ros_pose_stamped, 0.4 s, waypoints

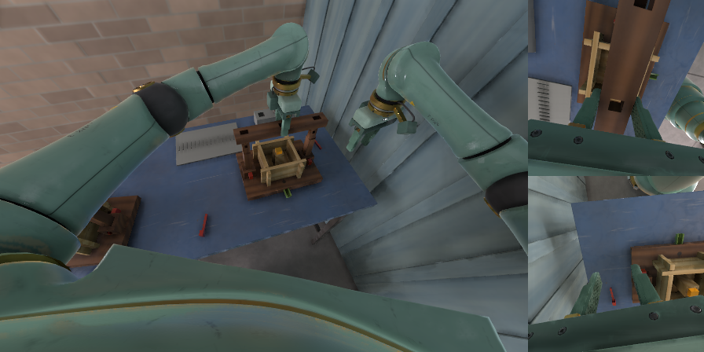R 522 -201 232, 0 0 -100, -57 82 0, 45. L 550 30 239, 0 0 -100, -90 -43 0, 44. Base. Camera 118 12 613, 54 9 -84, 17 -99 0
right_pose: {position: {x: 0.5222, y: -0.2006, z: 0.2318}, orientation: {x: -0.296, y: 0.955, z: 0.001, w: 0.000}}
right_gripper: {position: 0.0446}
left_pose: {position: {x: 0.5498, y: 0.0301, z: 0.2387}, orientation: {x: -0.847, y: 0.532, z: 0.000, w: 0.001}}
left_gripper: {position: 0.0438}
base: {forward: 0.0000, left: 0.0000, turn_left: 0.000}

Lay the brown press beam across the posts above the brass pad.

right_pose: {position: {x: 0.5223, y: -0.2000, z: 0.2315}, orientation: {x: -0.292, y: 0.956, z: 0.000, w: 0.000}}
left_pose: {position: {x: 0.5498, y: 0.0301, z: 0.2307}, orientation: {x: -0.847, y: 0.531, z: 0.000, w: 0.001}}
left_gripper: {position: 0.0319}
base: {forward: -0.0001, left: 0.0000, turn_left: 0.000}
